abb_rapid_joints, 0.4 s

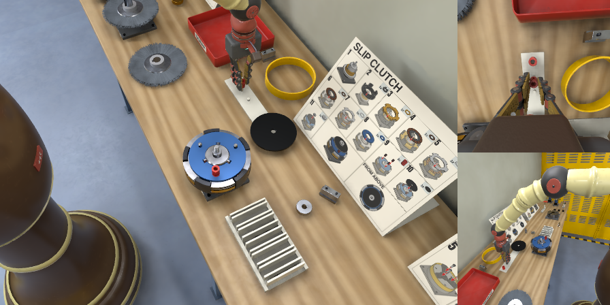R joints -23 71 10 55 0 44 -88, 734 299 56, 0 0 -100, 94 35 0, 18. Torso joints 409. Base. Camera 609 -535 962, 5 53 -84, 99 -10 0
MoveAbsJ [-22.9,70.7,10.3,54.8,0.2,43.6,-87.8], vmax, fine, tool0;
g_MoveTo 18.2;
Set_torso [408.8];
Set_base [0.0,0.0,0.0];

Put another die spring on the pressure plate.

MoveAbsJ [-21.4,60.7,12.7,63.7,0.2,42.6,-89.4], vmax, fine, tool0;
g_MoveTo 13.2;
Set_base [0.1,0.0,0.0];
